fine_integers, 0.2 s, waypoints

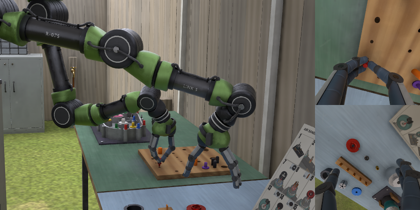R 707 -237 133, 0 -1 -100, 94 -34 0, 126, tips 0 -75 146, 12 74 147, -12 74 147. L 532 135 55, -8 -3 -100, 87 49 -8, 0, tips 0 9 146, 12 -7 146, -12 -10 147. Base. Camera 668 -1392 567, -10 97 -20, 99 11 3
70677,-23722,13338,25681,18043,-85,12610,0,-7485,14559,1152,7363,14674,-1151,7363,14674,53180,13470,5463,-15637,-26663,1021,0,0,850,14561,1151,-724,14642,-1152,-957,14706,0,0,0

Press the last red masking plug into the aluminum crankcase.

70675,-23706,13340,25676,18040,-95,12610,0,-7483,14560,1152,7360,14675,-1151,7360,14675,53087,13541,7856,-15568,-26686,1029,0,0,468,14422,1152,-418,14529,-1151,-588,14655,3,2,3
